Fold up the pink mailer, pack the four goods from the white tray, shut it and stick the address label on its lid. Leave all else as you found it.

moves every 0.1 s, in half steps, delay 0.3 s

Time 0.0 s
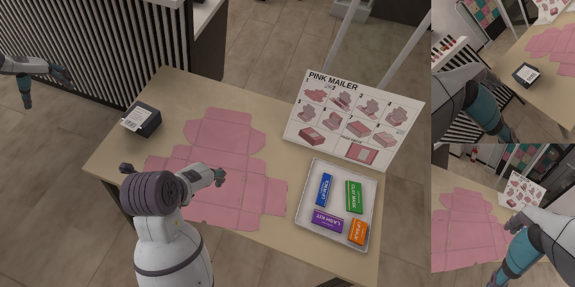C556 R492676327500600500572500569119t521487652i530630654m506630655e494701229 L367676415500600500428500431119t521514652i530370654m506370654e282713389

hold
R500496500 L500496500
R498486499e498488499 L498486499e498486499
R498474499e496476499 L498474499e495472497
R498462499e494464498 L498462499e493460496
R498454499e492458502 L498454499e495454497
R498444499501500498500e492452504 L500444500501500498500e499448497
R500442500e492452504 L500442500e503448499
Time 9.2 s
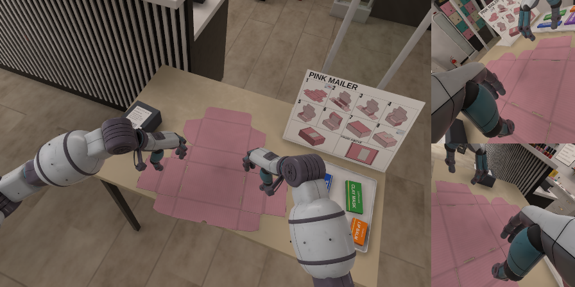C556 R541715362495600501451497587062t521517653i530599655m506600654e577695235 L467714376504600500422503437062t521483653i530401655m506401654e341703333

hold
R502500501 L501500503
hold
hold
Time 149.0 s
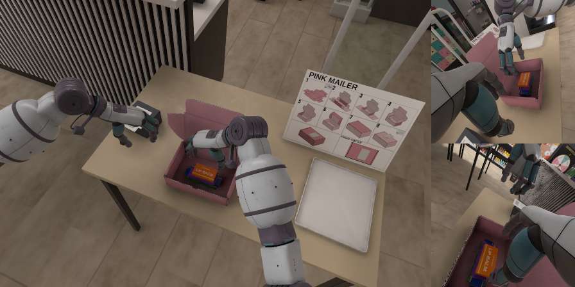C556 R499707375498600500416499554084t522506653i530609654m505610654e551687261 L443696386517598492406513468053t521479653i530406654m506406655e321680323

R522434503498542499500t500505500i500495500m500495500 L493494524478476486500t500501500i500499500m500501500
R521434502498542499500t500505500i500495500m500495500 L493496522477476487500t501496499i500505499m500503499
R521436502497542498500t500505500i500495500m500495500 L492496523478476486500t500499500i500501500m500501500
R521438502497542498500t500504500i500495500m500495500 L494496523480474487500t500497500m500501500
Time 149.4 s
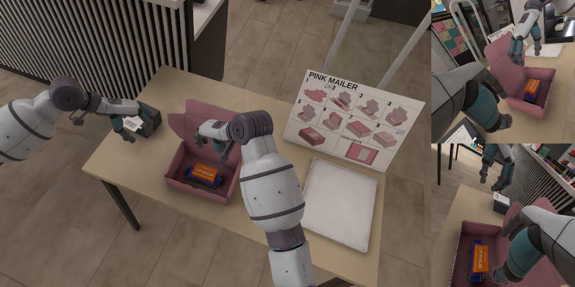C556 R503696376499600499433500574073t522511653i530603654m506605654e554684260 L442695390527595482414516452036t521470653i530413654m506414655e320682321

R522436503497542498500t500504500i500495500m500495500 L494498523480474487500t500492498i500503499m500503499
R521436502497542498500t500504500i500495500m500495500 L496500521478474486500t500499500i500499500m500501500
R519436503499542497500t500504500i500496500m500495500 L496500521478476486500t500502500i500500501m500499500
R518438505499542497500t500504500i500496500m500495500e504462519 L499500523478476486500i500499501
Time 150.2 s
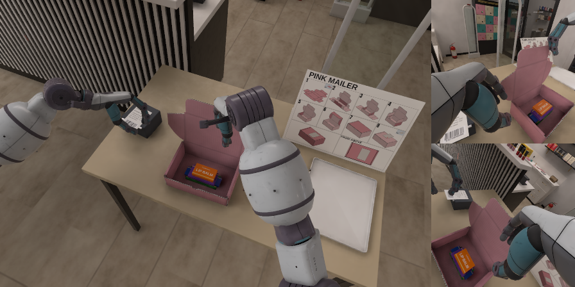C556 R512668377499600496490504599049t522522653i530590654m506592654e558670265 L441693399555577468441509420032t521468653i530415655m506416654e319687317

R495494580496532499500t500504500i500496500m500495500 L533520555481478478500
R491506590496530499500t500504500i500496500m500495500 L536522555481476478500
R490508584497528498500t500504500i500496500m500495500 L534522549482478481500
R491504554t500504500i500496500m500495500 L525510531491486489500
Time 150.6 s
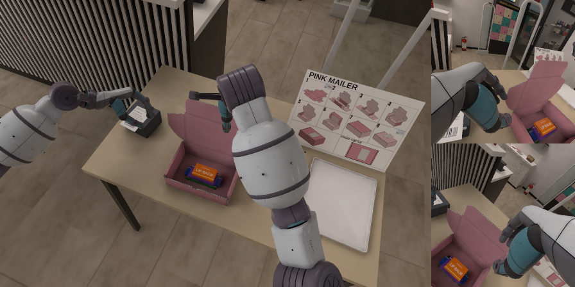C556 R514661385497600494518507598039t522526653i530585654m506585654e551663276 L446695409569564468455505411032t521468653i530416655m506415654e327693318

R496502521501506498500t499505500i500496500m500495500 L509504511498494496500
Rt499505500i500496500m500495500
Rt500505500i500496500m500495500
Rt500505500i500496500m500495500
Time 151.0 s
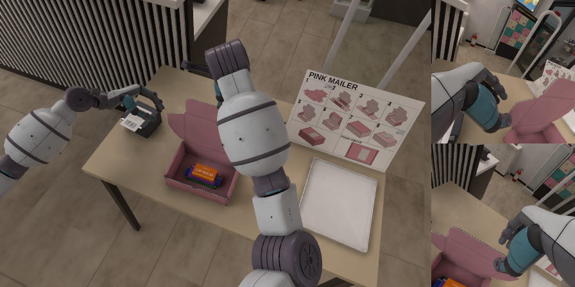C556 R512662399496600491533510594030t522530653i530581654m506580654e543659284 L452698417579553470465499406032t521468653i530416655m506415654e333696319

R499502502t500505500i500496500m500495500
Rt500505500i500495500m500495500
R499500504t500505500i500495500m500495500 L499500502
Rt500505500i500495500m500495500 L499500502
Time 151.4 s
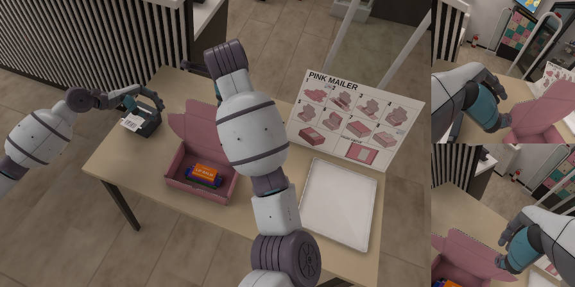C556 R512662399497600492534509594018t522536653i530576654m506573655e543659284 L452697417580553471466500406032t521468653i530416655m506415654e333696318

Rt500505500i500495500m500495500
Rt500505500i500495500m500497500
Rt500505500i500496500
Rt500505500i500497500
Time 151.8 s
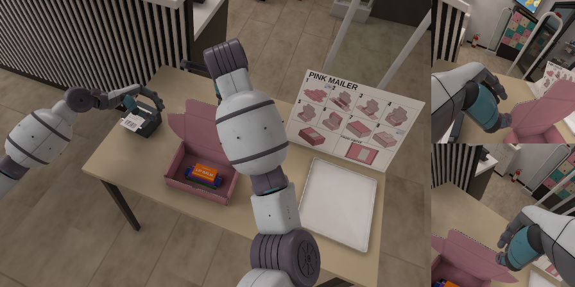C556 R512662400497600492534509594006t522542653i530570655m506567655e543659284 L452698417580553471466500406032t521468653i530416655m506415654e333696318

R500508500t500505500
R500522500t500508498i500494498m500497499
R502532501t502517493i500488495m501494497
R501528503t502520492i499486494m501494497
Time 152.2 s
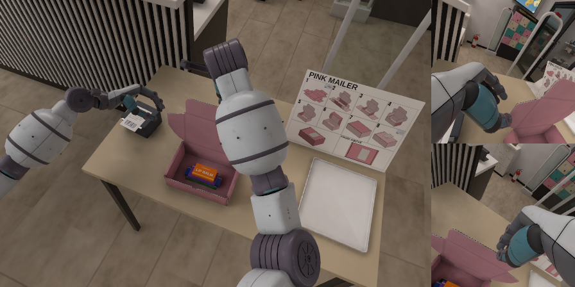C556 R512662400497600492534509594000t522548653i530565655m506564655e543659284 L452698417580553471466500406032t521468653i530416655m506415654e333696318

R496518488504500498500t504528487i499480490m501492495
R485510461513500494500t505533484i498476488m500491495
R477512437522500493500e543550442
R474516423526500491500t506532485i501475489m501491497
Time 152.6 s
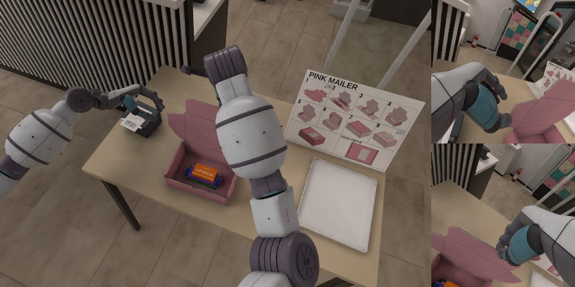C556 R512667400497600492534509594000t521552652i530564655m506561653e543662283 L452698417580553471466500406032t521468653i530416655m506415654e333696318

R477520430528500490500t505527488i499478491m501493498
R481526446528500490500t503522490i498482492m501495498
R484536458531500489500t503519493i499484494m500497499
R486548457532500488500t503515494i500487495m500499500
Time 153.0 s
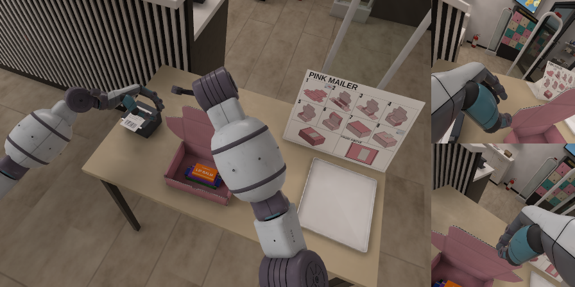C556 R509668390502600505534494594000t521553652i531564655m506558651e549669274 L452698417580553471466500406032t521468653i530416655m506415654e333696318

R485566454535500487500t502511496i501490496m500500501
R484580458535500487500t501506498i499493497m500502502
R490576472537500488500t501505499i500495498e510566413
R496562488538498487500i499494498m500502502
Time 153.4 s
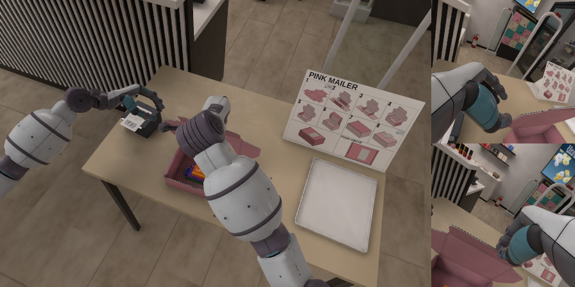C556 R505671380510595528532470590000t521552653i530563655m506556651e555680261 L452698417580553471466500406032t521468653i530416655m506415654e333696318

R502558504538498487500
R504564515538500487500
R508566524538500487500e478556450
R511562531539500485500e474552459
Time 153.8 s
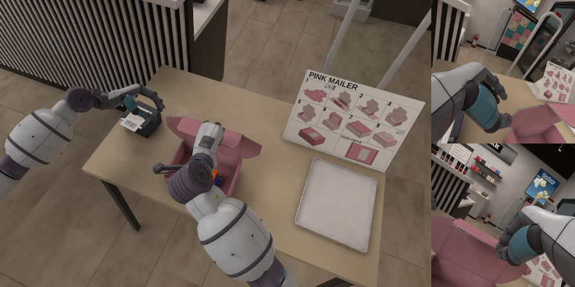C556 R504685375519582554528443577000t521551653i530565655m506558653e557696241 L452697417580553471466500406032t521468653i530416655m506415654e333696318

R510548528530498487500t500499500i500500499m500506501
R506530516t500499500
R499490497499500502500t500502500i500498499
R491452474480502508500t501509497i500493497m500500499
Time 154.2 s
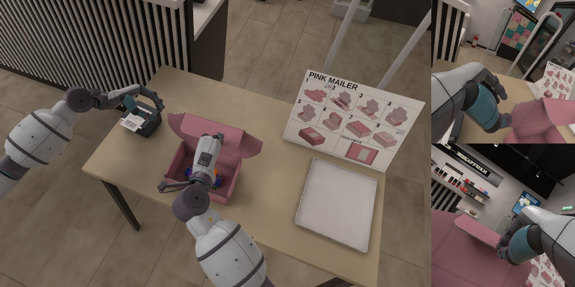C556 R506695381526564572522423560000t521551653i530564655m506559654e553706233 L452698417580553471466500406032t521468653i530416655m506415654e333697318

R494418472467494509500t501510497i500492497m500498499e542436535
R509398489462482511500t501508497e564400545
R526392505462476511500t502511496i499491497e566388546
R522418507470480509500m500498499e540422534
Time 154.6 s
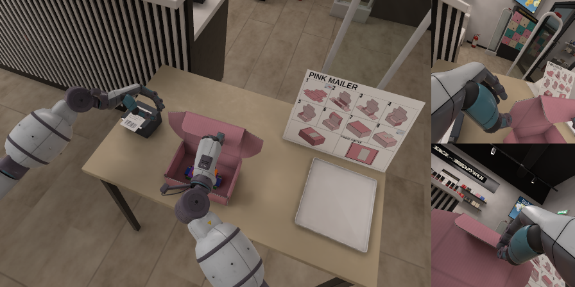C556 R505693380525565571523424561000t521551653i530565655m506563654e553705234 L452698417580553471466500406032t521468653i530416655m506415654e333696318

R509458504485488504500t502512496i499490497m500497499e516466516
Ri499490496
Ri499491496m500498499
Rt502510497i499492497 L500496500
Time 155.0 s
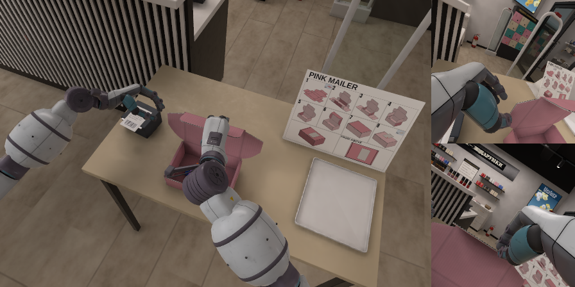C556 R508675378513582556518442580000t521552653i530565655m506562653e564687242 L452698417580553471466500406032t521468653i530416655m506415654e333696318

Rt502512496i500491497
Rt503513495i500490496m501498499
R501500498t502511496i499491496
R502500497t502512496i499491496
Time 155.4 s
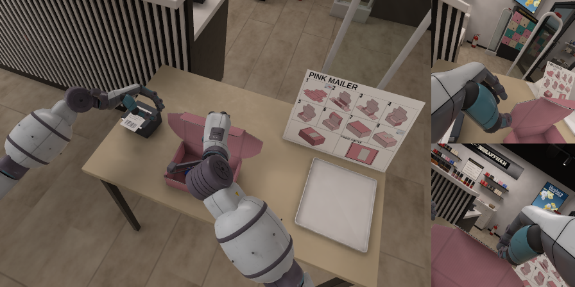C556 R507673378512583555516444581000t520552653i530565655m506562653e564686242 L452698417580553471466500406032t521468653i530416655m506415654e333696318

Rt503517494i499488495m500496498
Rt503519493i499486495
Rt503517493i499487495
Rt503514494i499489495m500497498
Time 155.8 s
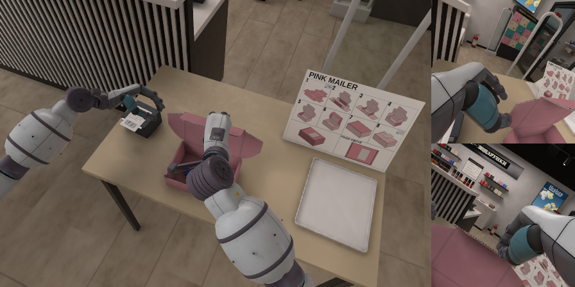C556 R508673378512583555516444581000t520552653i530564655m506562653e565686242 L452698417580553471466500406032t521468653i530416655m506415654e333696318

Rt503513495i499490495
R530506491494498516500t502509497i499493497m500500499
R579516478489492538500t502496499i500505499m500510501
R622524468487488556500t501482501i500514500m500513501e565470392
R638526462487488563500t501479501i500518500m500519502e566460386
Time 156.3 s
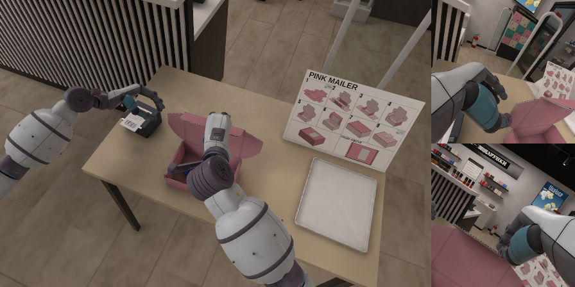C556 R509674378509584554518445582000t520553652i530565654m506562653e565686241 L452698417580553471466500406032t521468653i530416655m506415654e333696318

R637524464486488565500i500515501m500514501e554462397
R631528469484488564500e526496421
R618538489486490565500e491536463
R600556516486492565500m500501500e469550506
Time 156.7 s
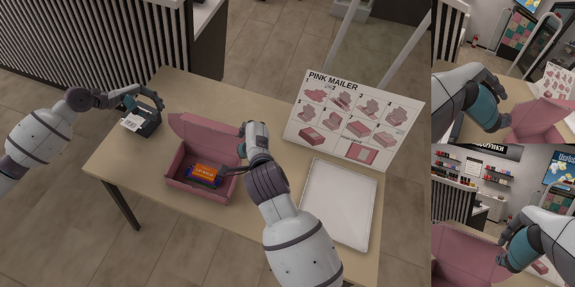C556 R532679370471585544529464589027t521534653i530582654m506581655e578680220 L452698417580553471466500406032t521468653i530416655m506415654e333696318

R582576547486492565500
R569588573485494562500
R542578564488496547500
R516538534494500523500
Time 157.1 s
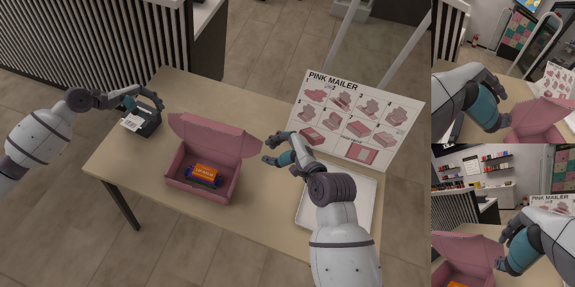C556 R550687370437570534534485593032t521532653i530584655m506584654e576685216 L452698417580553471466500406032t521468653i530416655m506415654e333697318

hold
hold
hold
hold
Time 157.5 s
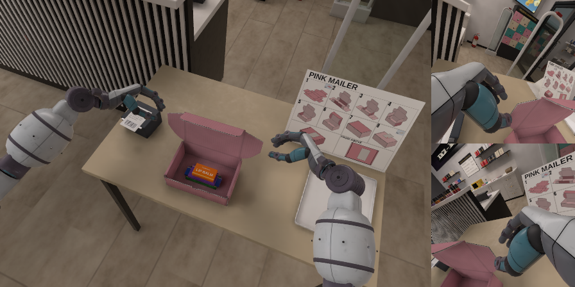C556 R557698381420552528533500594032t521531653i530584655m506584655e567691230 L452698418580553471466500406032t521468653i530416655m506415654e333696318

R501504506
R499504504
R498502503
hold
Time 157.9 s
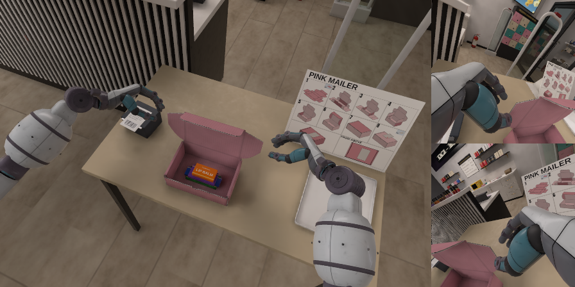C556 R557698380420553529534500594032t521531653i530584655m506584655e567691230 L452698417580553471466500406032t521468653i530416655m506415654e333696318

hold
hold
R498500503 L504502501
R478500514 L527500496
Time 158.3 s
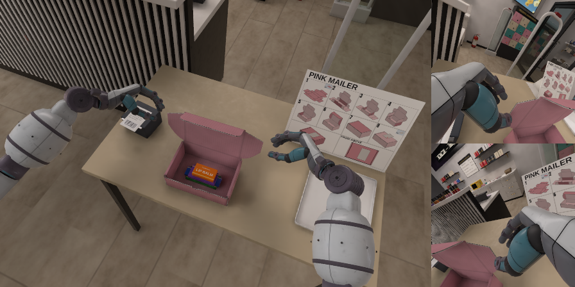C556 R556698381420553528534500594032t521531653i530584655m506584655e567691231 L452698417580553471466500406032t521468653i530416655m506415654e333696318

R456500526 L549500492500498500500
R445502528 L559500487
R453500524 L550502486e519502508
R464498514 L537498488
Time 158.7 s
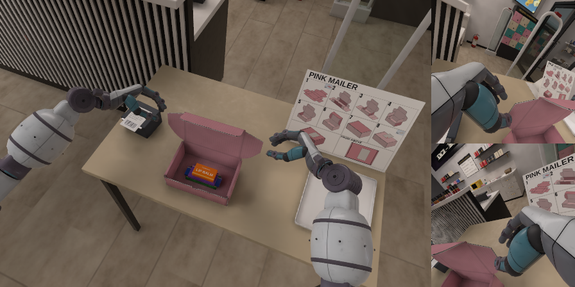C556 R552698383420553528533500594032t521531653i530584655m506584655e566692233 L457698417580553471466500406032t521468653i530416655m506415654e336697319

R476498508 L523498491
R489500502
L504500498
R500500500 L500500500
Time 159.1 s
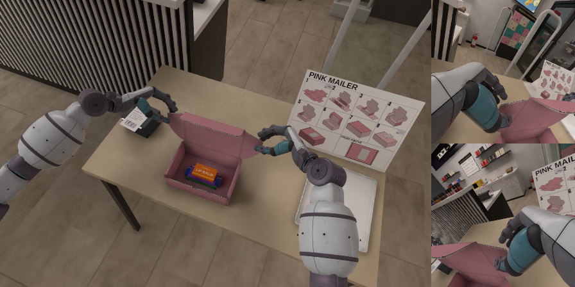C556 R544698387420553528534500594032t521531653i530584655m506584655e564693235 L465698414580553472467500406032t521468653i530416655m506415654e339697320

hold
hold
R500500500
hold
R499498497 L498498499
L499498497
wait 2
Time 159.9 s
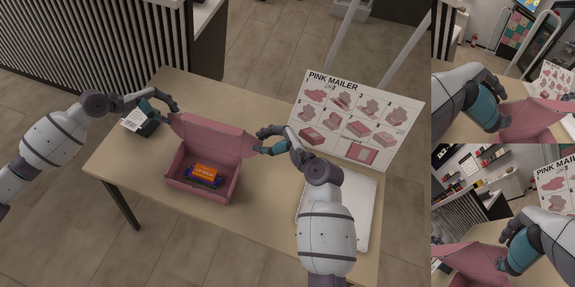C556 R544698387420553528534500594032t521531653i530584655m506584655e564693235 L465698414580553472467500406032t521468653i530416655m506415654e339697320

hold
Rt500502500i500497500m500497500 Lt500498500i500502500m500502500
R500498500t500505500i500495500m500495500 Lt500495500i500505500m500505500
Ri500495500m500495500 Li500505500
Rt500504500i500494500m500495500 Lt500496500i500505500m500505500
Rt500503500i500495500m500495500 Lt500497500i500505500m500505500
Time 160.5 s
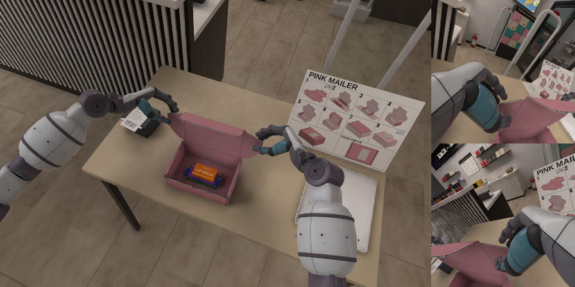C556 R544698386420553528534500594031t521532653i530584655m506584654e564693235 L465697414580553472467500406032t521468653i530416655m506416654e339697320

Rt500503500i500494500m500495500 Lt500497500i500505500m500505500
Rt500504500i500494500m500495500 Lt500497500i500505500m500505500
Rt500504500i500494500m500495500 Lt500497500i500505500m500505500
Rt500504500i500494500m500495500 Lt500497500i500505500m500505500
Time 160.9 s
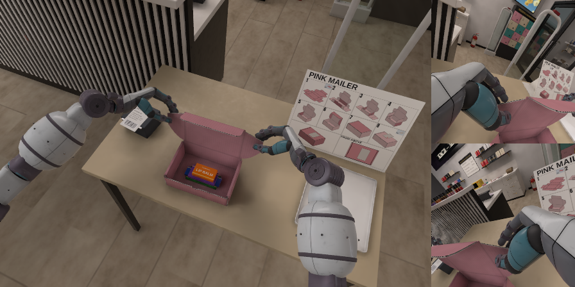C556 R544698386420553529534500594018t522537653i530576655m506576655e564693235 L465697414580553472467500406019t522462653i530423655m506423654e339697320

Rt500504500i500494500m500495500 Lt500497500i500506500m500505500
Rt500504500i500495500m500495500 Lt500496500i500506500m500505500
Rt500504500m500495499 Li500506500m500505500
Rt499500500m500499500 Lt499496500i500501499m500504500
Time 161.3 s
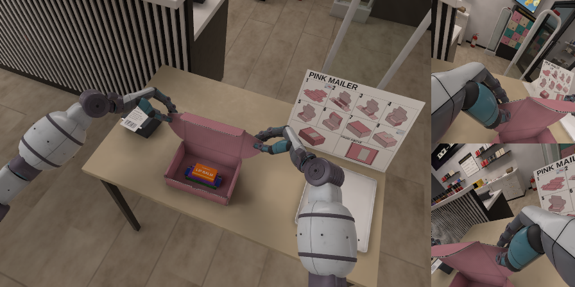C556 R544698386420553528534500594008t522542653i530569655m506571655e564693235 L465697414580553472467500406010t522459653i530429655m506428654e339697320

Rt500503499i500496498m500500499 Lt499496500
Rt500507498i499493497m500499499 Lt500499500i500504499
Rt501509497i499493497 Lt501496499i500507499m500501499
Lt501493497i499510497m500503498
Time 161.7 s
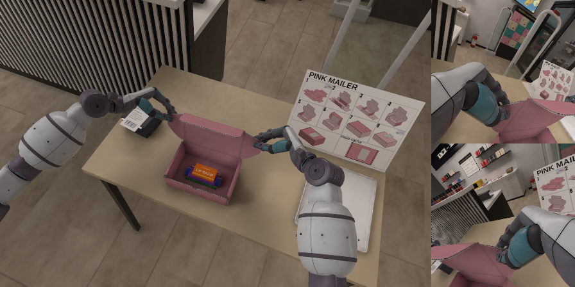C556 R544698386420553529534500594001t522544653i530566655m506565654e564693235 L465697414580553472467500406001t522456653i530434655m506434655e339697320

Rt501509498i500493498m500498500 Lt501491497i499508497
Lt501490497i499508497m500503499
Rm500498499
Rt501508497
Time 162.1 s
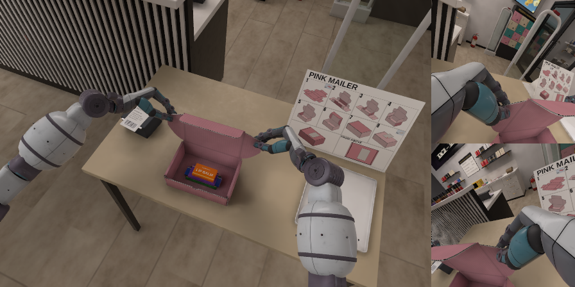C556 R544698386420553528534500594000t522545653i530565655m506565654e564693235 L465697414580553472467500406000t522455653i530436655m506436654e339697320

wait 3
R501500498500502500500 L500500500500498500500
R497500493500512500500 L499500494500488500500
R495500489500524500500 L498500489500476500500
R492500483500534500500 L496500481500466500500
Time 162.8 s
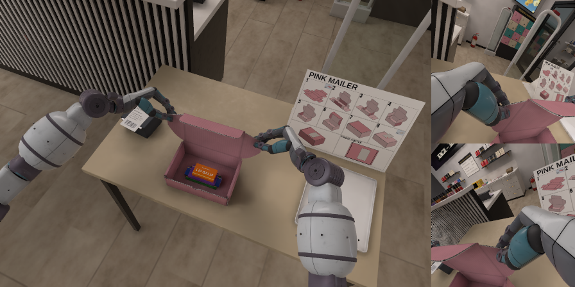C556 R544698386420553529534500594000t522545653i530564655m506565654e564693234 L465697414580553472467500406000t522455653i529436655m505436654e339698320

R489500481500540500500 L497500476500460500500
R486500478501542498500 L501500474500458500500
R481500478501542498500 L503498473500458500500
R477498480500544500500 L506498470501454498500
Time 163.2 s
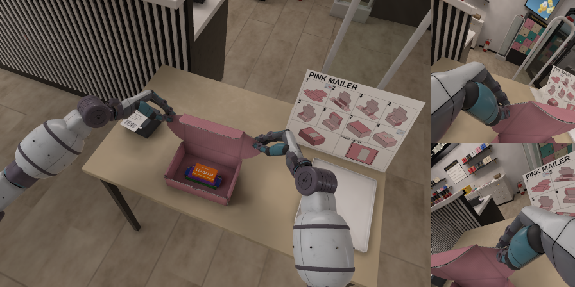C556 R543698385427553542550500587000t522545653i530564655m505565654e566694228 L465697412584553486484500401000t522455653i529436655m505436654e336700317

R472498481502548501500 L508498467501452498500
R466498482502550501500m501495498 L513498466500450500500
R462498485500550500500 L519496464500450500500
R459498490500550500500 L524498463500450500500
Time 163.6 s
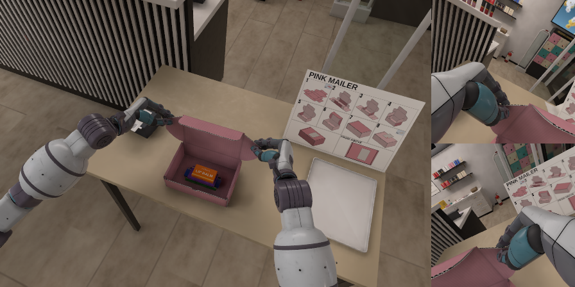C556 R541697381443554562574500568000t521546652i530564655m505567654e563702219 L464697408584553512515500401000t520454653i529436655m505434655e339711307

R457500488500548500500e397564535 L527502463500450500500
R453504483500542500500e408552530 L525504459500456500500
R456504480500536500500e418542525 L523504455502464501500
R456508483500530500500e427534523 L524506456501470503500e566520469
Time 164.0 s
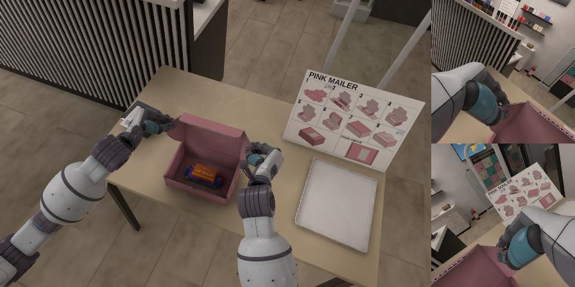C556 R535697377470553580594500535000t521546652i530565655m506565654e540721222 L466696401574553543551499414000t521454653i529435655m505436654e362728293

R457508488498524499500 L528508461499476502500e544506491
R459510492498518499500 L527508467500482500500e520496506
R461514493497512501500m500499499 L522514471500490500500e511500502
R465518491497506501500 L517518471499494502500e511506491
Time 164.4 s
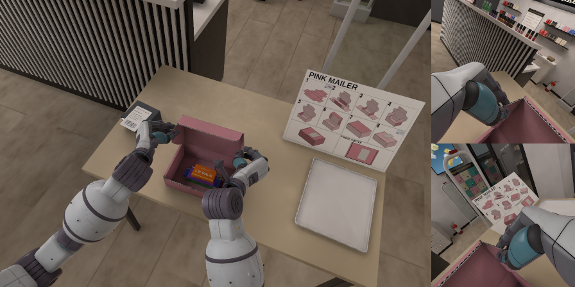C556 R528697373488552585599500514000t522545653i530566656m506564653e526728226 L470697394562552558568500427000t522455653i529434655m505437654e375732287

R468522486497502501500 L517522468
R473526482 L512524467t498490497m501500500
R476534479 L505530467
R478538478 L499534468
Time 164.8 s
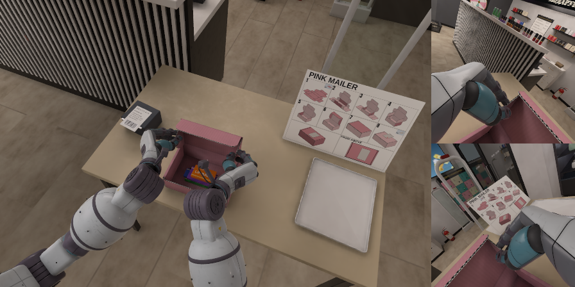C556 R523698371494552585600500507001t523544653i530568656m506563652e520730227 L471698389558552563573500432001t524456653i529432656m506437654e377732286

R481540478t499508498i499487496m500500501 L498538470e477512473
R486540478 L499538473t498490497m500502499e475510476
R487542479 L497542476e474508473
R491544482 L497544479e476510472
